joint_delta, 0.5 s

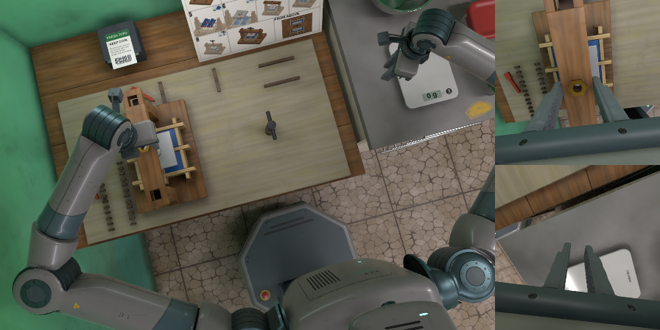R joints 85 54 -75 103 -90 101 -8, 594 -338 165, 0 0 -100, 84 -54 0, 24. L joints 101 58 -86 104 99 -101 44, 572 371 237, 1 0 -100, -5 -100 0, 52. Torso joints 719. Base. Camera 358 157 1199, 9 -3 -100, -29 -96 0

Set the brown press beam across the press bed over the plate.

L494497499498496505495490
